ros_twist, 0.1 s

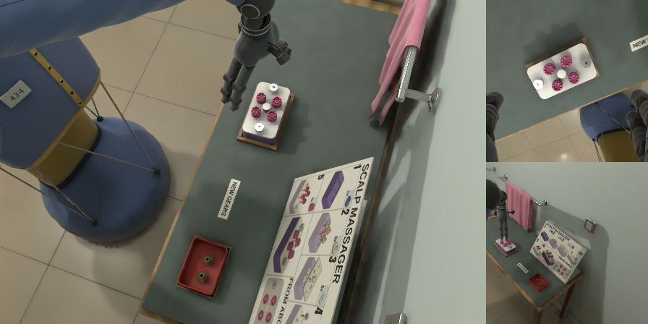R 653 258 224, 0 0 -100, -30 -95 0, 152, tips 0 -92 176, 15 90 178, -15 91 178. Camera 942 -239 1114, -23 30 -93, 87 48 -5

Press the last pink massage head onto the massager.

twist: {linear: {x: -0.112, y: -0.044, z: 0.086}, angular: {x: 0.00, y: 0.00, z: 0.00}}
gripper: {position: 0.152}
thumb: {thumb_x: 0.000, thumb_y: 0.000, thumb_z: 0.000}
index: {index_x: 0.000, index_y: 0.000, index_z: 0.000}
middle: {middle_x: 0.000, middle_y: 0.000, middle_z: 0.000}
